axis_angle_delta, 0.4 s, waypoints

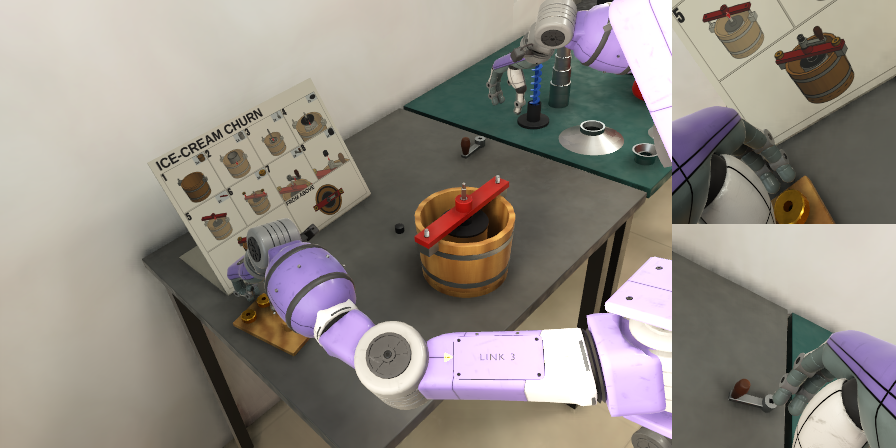R 661 -269 961, 0 0 -100, 97 -26 0, 47, tips 15 16 124, 24 77 125, 7 78 125, -10 40 66. L 731 374 806, 0 0 -100, -98 -17 0, 44, tips 15 -18 124, 24 -77 125, 6 -76 125, -10 -40 66. Base. Camera -19 678 1557, 66 -44 -61, -64 -76 -14

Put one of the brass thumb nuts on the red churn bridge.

right position: 0.0 0.0 0.0; gripper: 4.7; thumb: 0.0 0.0 0.0; index: 0.0 0.0 0.0; middle: 0.0 0.0 0.0; ring: 0.0 0.0 0.0
left position: 0.0 0.0 0.0; gripper: 2.0; thumb: 0.0 -1.1 0.0; index: 0.0 1.2 0.0; middle: 0.0 1.3 0.0; ring: 0.0 0.0 0.0
base: 0.0 0.0 0.0
